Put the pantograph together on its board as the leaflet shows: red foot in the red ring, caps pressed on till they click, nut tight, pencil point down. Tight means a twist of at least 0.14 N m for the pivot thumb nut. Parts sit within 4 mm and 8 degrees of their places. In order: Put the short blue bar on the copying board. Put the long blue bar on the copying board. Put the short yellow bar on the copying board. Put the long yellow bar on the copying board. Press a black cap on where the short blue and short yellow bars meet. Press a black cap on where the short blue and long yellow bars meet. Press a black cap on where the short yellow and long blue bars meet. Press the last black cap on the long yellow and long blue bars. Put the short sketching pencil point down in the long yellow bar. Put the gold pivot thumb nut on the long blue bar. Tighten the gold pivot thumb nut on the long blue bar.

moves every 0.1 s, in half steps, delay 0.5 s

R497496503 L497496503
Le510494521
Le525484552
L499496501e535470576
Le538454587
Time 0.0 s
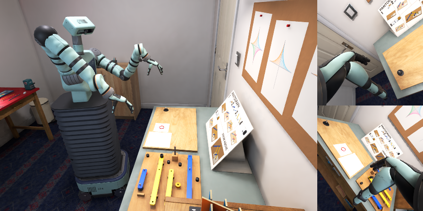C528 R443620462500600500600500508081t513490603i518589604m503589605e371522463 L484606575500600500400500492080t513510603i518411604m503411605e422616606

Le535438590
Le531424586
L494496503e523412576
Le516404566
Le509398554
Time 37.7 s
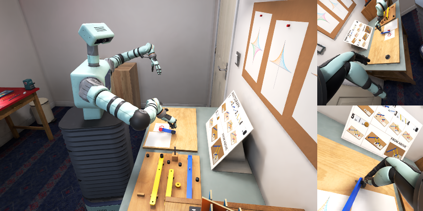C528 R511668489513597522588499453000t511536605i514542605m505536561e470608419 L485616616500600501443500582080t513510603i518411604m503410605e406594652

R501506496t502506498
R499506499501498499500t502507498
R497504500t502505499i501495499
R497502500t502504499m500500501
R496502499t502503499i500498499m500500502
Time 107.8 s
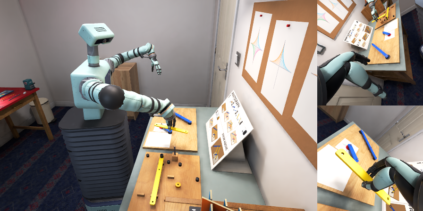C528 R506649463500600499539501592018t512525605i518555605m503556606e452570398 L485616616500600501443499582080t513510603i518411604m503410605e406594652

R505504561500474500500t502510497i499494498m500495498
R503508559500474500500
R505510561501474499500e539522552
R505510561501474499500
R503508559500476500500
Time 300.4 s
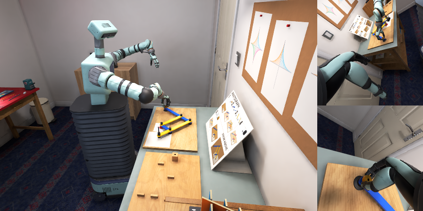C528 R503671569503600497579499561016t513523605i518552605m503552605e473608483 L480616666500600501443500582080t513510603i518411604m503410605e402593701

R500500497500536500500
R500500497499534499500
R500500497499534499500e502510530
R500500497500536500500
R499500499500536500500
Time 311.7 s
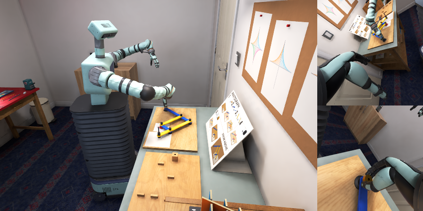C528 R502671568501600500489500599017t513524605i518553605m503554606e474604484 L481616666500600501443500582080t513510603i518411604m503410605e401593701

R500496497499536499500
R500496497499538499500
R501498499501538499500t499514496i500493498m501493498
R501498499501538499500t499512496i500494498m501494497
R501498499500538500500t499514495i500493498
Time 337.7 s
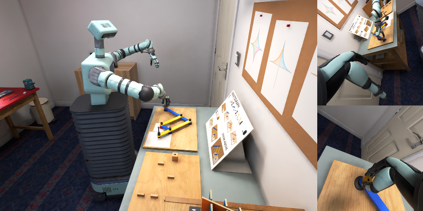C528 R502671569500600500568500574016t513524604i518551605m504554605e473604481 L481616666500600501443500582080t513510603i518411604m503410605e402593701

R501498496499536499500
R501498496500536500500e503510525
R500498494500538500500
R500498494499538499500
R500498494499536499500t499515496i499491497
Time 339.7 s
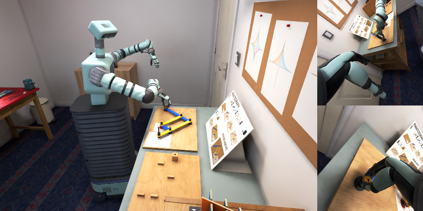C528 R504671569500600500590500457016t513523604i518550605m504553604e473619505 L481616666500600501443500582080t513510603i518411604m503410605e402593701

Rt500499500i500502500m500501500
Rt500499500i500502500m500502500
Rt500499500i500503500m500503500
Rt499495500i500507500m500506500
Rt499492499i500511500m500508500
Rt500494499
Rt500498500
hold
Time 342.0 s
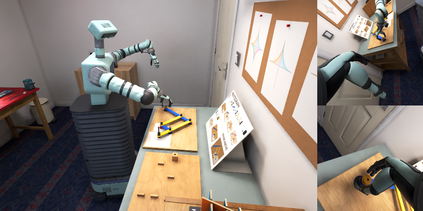C528 R503671569500600499599500514037t513514604i518564605m504564605e473615492 L481616666500600501443500582080t513510603i518411604m503410605e401593701

R497496497501464501500
R499496499501464499500
R499496499501464499500
R499496499501464501500
R497496497501464501500
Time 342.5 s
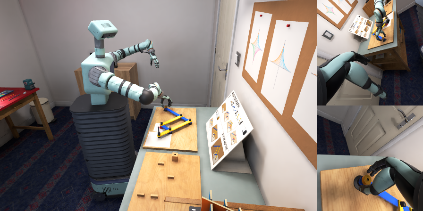C528 R503672569500600499588500548037t513514604i518564605m504564605e473611485 L481616666500600501443500582080t513510603i518411604m503410605e401593701

R496496499500462500500
R497498497500462500500
R497498497500464500500
R497496497500464500500
R497496497500462500500
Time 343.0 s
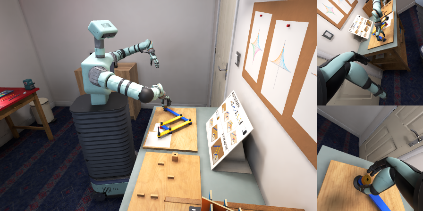C528 R503671569500600500566500575037t513514604i518564605m504564605e473606481 L481616666500600501443500582080t513510603i518411604m503410605e401593701

R497498497500462500500
R497498497500462500500
R497496497500464500500
R497496497500462500500
R497498497500462500500
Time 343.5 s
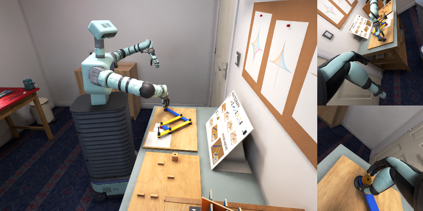C528 R502671569501600500536500593037t513514604i518564605m504564605e475599482 L481616666500600501443500582080t513510603i518411604m503410605e401593701

R497498497500462500500
R497498497500464500500
R497498497500464500500
R497498497500462500500
R499496499500462500500
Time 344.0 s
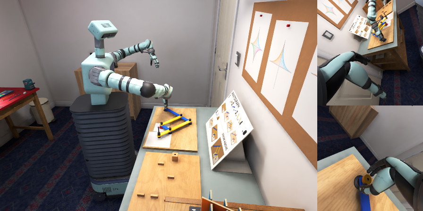C528 R502671568501600500500500600037t513514604i518564605m504564605e475599483 L481616666500600501443500582080t513510603i518411604m503410605e401593701

R497496497500464500500
R496498496500464500500
R497498497500464500500
R499498499499464499500
R500496497499464499500
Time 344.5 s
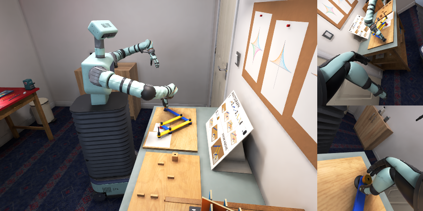C528 R502671568500600501465500594037t513514604i518564605m504564605e475605488 L481616666500600501443500582080t513510603i518411604m503410605e401593701

R500496497500464500500e509494542
R499496499500464500500
R497496497499464499500
R499496496499462499500
R499496496500466500500e498512542
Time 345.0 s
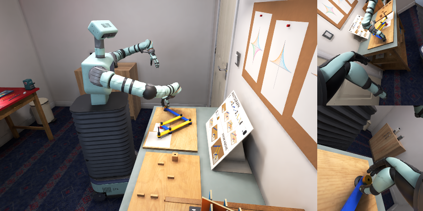C528 R502672568500600501435500576037t513514604i518564605m504564605e476608496 L481616666500600501443500582080t513510603i518411604m503410605e401593701

R499496499500480500500
hold
hold
R497498497
hold
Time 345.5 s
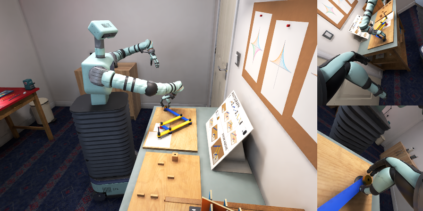C528 R502671567500600501412500548037t513514604i518564605m504564605e478607506 L481616666500600501443500582080t513510603i518411604m503410605e401593701

hold
Rt500505500i500496500m500496500
hold
Rt500505500i500496500m500496500
Rt500504500i500496500m500496500
Rt500504500i500496500m500496500
Rt500504500i500496500m500496500
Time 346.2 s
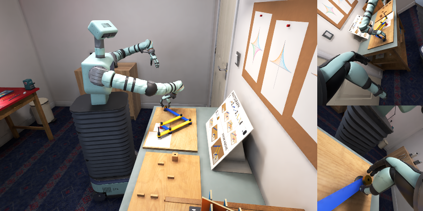C528 R502671567500600501410500543035t513515604i518563605m504563605e477608509 L481616666500600501443500582080t513510603i518411604m503410605e401593701

Rt500504500i500496500m500496500
Rt500504500i500496500m500496500
Rt500499500i500496500m500498500
Ri500498500m500501500
Rt500507498i500498499m500499499
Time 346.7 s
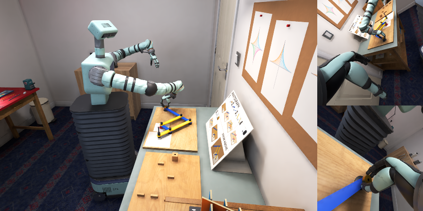C528 R502671567500600501410500543023t513522604i518557605m504557605e477608509 L481616666500600501443500582080t513510603i518411604m503410605e401593701

Rt501514497i499494498m500496499
Rt501513497
Ri500494498m500496499
Ri500493498
R497496500500508500500
R497498500500522500500i499494498
R497498497500534500500
R499498499500538500500
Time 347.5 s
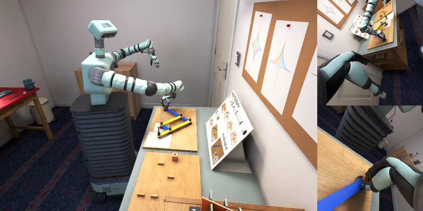C528 R502671567500600501410500543017t513525604i517553605m504555605e477608509 L481616666500600501443500582080t513510603i518411604m503410605e401593701

R499498499500536500500t500511497
R499498499500536500500i500493498
R497498500500538500500i500494498
R497498500501538499500
R497498500503536500500
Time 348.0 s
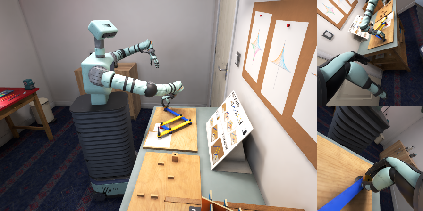C528 R502671567500600500418500557017t513524604i518553605m503555605e477609504 L481616666500600501443500582080t513510603i518411604m503410605e401593701

R499496499501536501500m500496498
R499498499500536500500
R500498500500536500500
R500496500500538500500m500496499
R500496500501538499500e498486479
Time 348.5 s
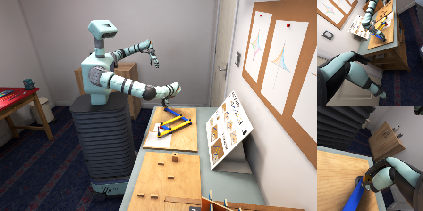C528 R502671568501600500443501582017t513524604i518552605m503555605e475609494 L481616666500600501443500582080t513510603i518411604m503410605e401593701

R500496500501536499500t500513496i499493498m500495499
R500498500500536500500t500515495i499492497
R500498500500538500500t500516495i499491497m501494498
R501496499501536499500
R501496499501536499500
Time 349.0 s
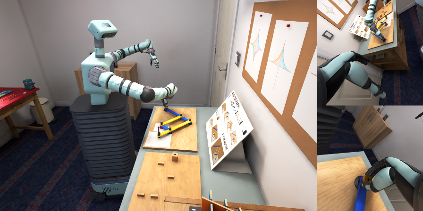C528 R502671568500600499475501597017t513524604i518552605m503555605e474608486 L481616666500600501443500582080t513510603i518411604m503410605e401593701

R503498500500538500500
R503498500500538500500
R501498499500536500500
R501500499500536500500
R503500500499538499500t500513496i500494498m500496498
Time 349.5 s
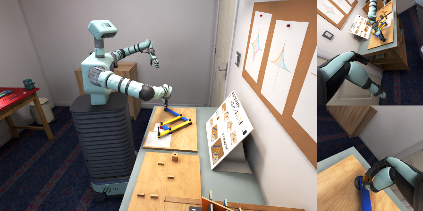C528 R502671568501600500510500599016t513524604i518552605m504554605e474603482 L481616666500600501443500582080t513510603i518411604m503410605e401593701

R503500497499538499500t500515495i500493498m500495498
R503498497500538500500t500516495
R501498499500538500500
R501500499499536499500
R501498496499536499500
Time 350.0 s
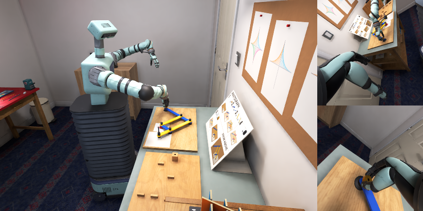C528 R502671569500600500544500590016t513524604i518552604m504554605e473603481 L481616666500600501443500582080t513510603i518411604m503410605e402593701

R501498496499538499500
R503498497499538499500
R501498496499538499500
R501498496499536499500e503514523
R501498496499536499500
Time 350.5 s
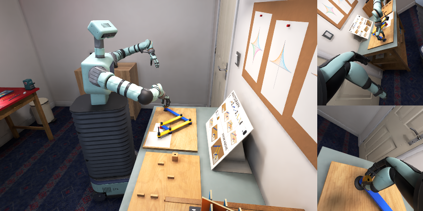C528 R502672569500600500573500569016t513524604i518552605m504554605e472609481 L481616666500600501443500582080t513510603i518411604m503410605e402593701

R501498496499538499500t500514496i499494498
R501500496500538500500t500516495i499493498
R501498496500536500500
R501498496499536499500
R503498494497538500500e502510533
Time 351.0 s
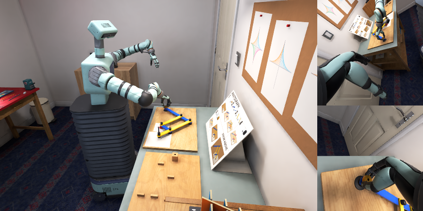C528 R503671569500600500592500539016t513524604i518552605m504554605e471614486 L481616666500600501443500582080t513510603i518411604m503410605e402593701

R501498493497538500500
R500498494499538499500
R501498496500536500500
R503498494499536501500
R500498494497538500500e500506534
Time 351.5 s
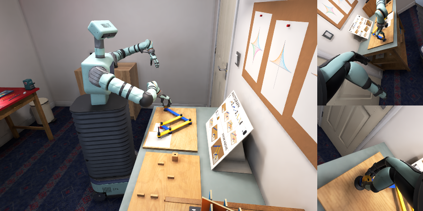C528 R503671569500600501600500505016t513524604i518552605m504554605e471619493 L481616666500600501443500582080t513510603i518411604m503410605e402593701

R500496494499528499500
R501496496500512500500
hold
hold
hold
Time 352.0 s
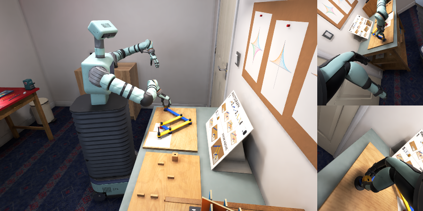C528 R504671569500600500595500469016t513524605i518551605m504554605e471623501 L481616666500600501443500582080t513510603i518411604m503410605e402593701

Rt500509498i500497499m500498499
Rt501500500i500500501m500499500
Rt500499500i500501500m500501500
R499498496t500499500i500502500m500502500
Rt500499500i500503500m500503500
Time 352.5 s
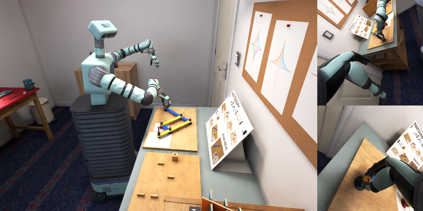C528 R504671569500600500590500457016t513524605i518551605m504554605e471623504 L481616666500600501443500582080t513510603i518411604m503410605e402593701

Rt500499500i500503500m500504500
Rt499493499i500510500m500509500
Rt499493499m500507500
Rt499495499
Rt500499500i499503500
hold
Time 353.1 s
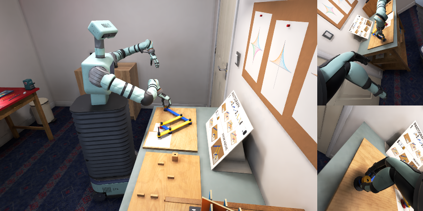C528 R504671568500600500590500457022t514520605i518554605m504556605e471623504 L481616666500600501443500582080t513510603i518411604m503410605e402593701

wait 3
R497496497500486500500
R497496497500470500500
R497496497500464500500
R497498500500462500500
R497498500500462500500
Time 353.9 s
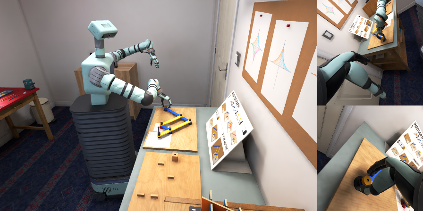C528 R504671568500600500590500457037t513514604i517564605m504564605e471623504 L481616666500600501443500582080t513510603i518411604m503410605e402593701

R496498499500462500500
R497498497500464500500
R497498497501464501500
R499498499503464500500e503480472
R499496499501464499500
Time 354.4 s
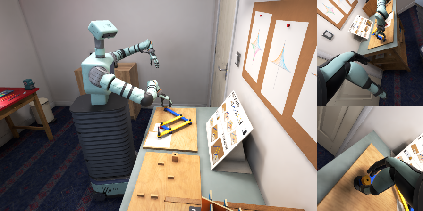C528 R504671569500600499598500482037t513514604i517564605m504564605e471621498 L481616666500600501443500582080t513510603i518411604m503410605e401593701

R499496496500464500500
R497496497501462501500
R497496500501462501500
R499496499500464500500
R497496497500464500500
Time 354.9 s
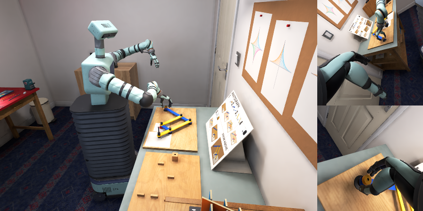C528 R503672569500600500599500517037t513514604i517564605m504564605e471617490 L481616666500600501443500582080t513510603i518411604m503410605e401593701

R497496497501464501500
R497496497501464501500
R499498499500462500500
R499498496500462500500
R499498496501464501500e507472496
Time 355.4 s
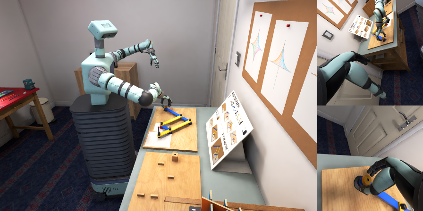C528 R503672569501600499586500551037t513514604i517564605m504564605e471613484 L481616666500600501443500582080t513510603i518411604m503410605e401593701

R497498497501464501500
R497498497500464500500
R497496497500464500500
R496496499500462500500
R499496499500462500500
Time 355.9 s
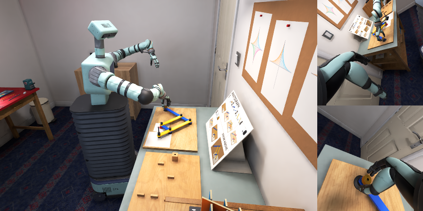C528 R503672569500600499563500578037t513514604i517564605m504564605e472608480 L481616666500600501443500582080t513510603i518411604m503410605e401593701

R497498497500464500500
R497496497500462500500
R497496497500462500500
R497498497500462500500
R496498499500462500500
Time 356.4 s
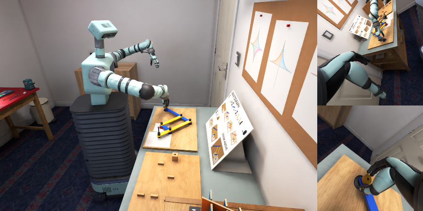C528 R502672569500600500532500595037t513514604i517564605m504564605e474601481 L481616666500600501443500582080t513510603i518411604m503410605e401593701

R496498499500464500500
R497496497500464500500
R497498497500462500500
R500498497500464500500
R500496497500464500500
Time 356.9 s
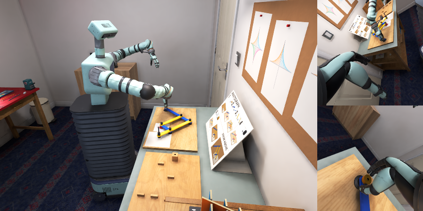C528 R502672568500600500497500600037t513514604i517564605m504564605e475603484 L481616666500600501443500582080t513510603i518411604m503410605e401593701

R497496497500464500500
R500496497500464500500
R500498497500464500500
R497496497500462500500
R499496499499462499500
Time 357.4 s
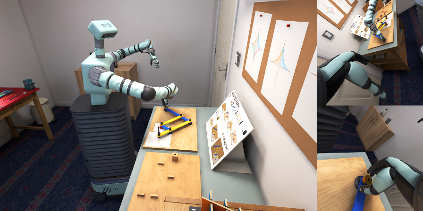C528 R502672568500600500462500593037t513514604i517564605m504564605e475607489 L481616666500600501443500582080t513510603i518411604m503410605e401593701

R500498497499464499500
R499496496500464500500
R497496497500464500500e503492542
R497498497499466499500
R497498497499480499500
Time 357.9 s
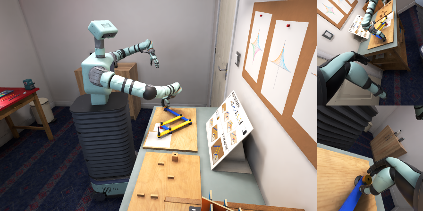C528 R502671568500600501432499573037t513514604i517564605m504564605e476609498 L481616666500600501443500582080t513510603i518411604m503410605e401593701

R497498497500494500500
hold
hold
Rt500506500i500495500m500496500
hold
